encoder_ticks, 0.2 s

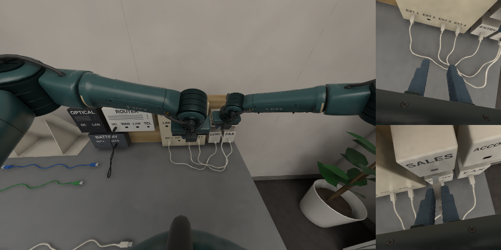R joints 107 36 -119 96 -109 55 -111, 596 -181 963, 53 -1 -85, -1 -100 0, 12. L joints 108 11 -100 106 -107 82 -83, 462 -26 1027, 52 0 -85, 0 -100 0, 30. Torso joints 391. Base. Camera 116 -4 1334, 80 -4 -60, -5 -100 0
3269,2458,694,3136,810,2676,786,12,3273,2177,908,3257,832,2977,1109,30,391,0,0,2048

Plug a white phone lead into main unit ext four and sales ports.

3268,2456,695,3131,811,2675,783,0,3273,2176,909,3255,833,2977,1108,30,391,0,0,2048
